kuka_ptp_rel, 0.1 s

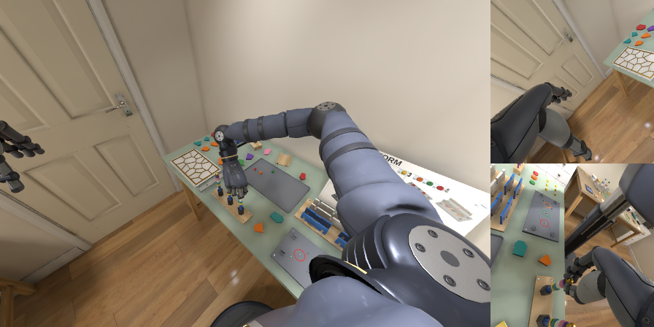R joints 93 39 -111 85 124 -93 -129, 454 -219 161, 0 0 -100, -99 17 0, 5, tips 14 35 124, 24 55 126, 6 55 125, -10 40 63, -21 39 56. L joints 77 37 -36 106 55 -114 43, 549 216 439, 0 0 -100, -100 0 0, 96, tips 15 12 123, 21 -106 124, 4 -106 125, -13 -107 122, -28 -104 102. Torso joints 753. Base. Head -31 44. Camera 122 -43 669, 62 -37 -69, -51 -86 0

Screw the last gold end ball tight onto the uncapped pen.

R: PTP_REL {A1 0.35, A2 2.72, A3 -0.23, A4 1.44, A5 1.98, A6 4.58, A7 6.47}
R: GRIP(0.0)
R: SET_little({little_x -0.2, little_y 0.5, little_z -1.1})
L: PTP_REL {A1 0.11, A2 -0.13, A3 0.02, A4 -0.13, A5 -0.05, A6 -0.11, A7 -0.05}
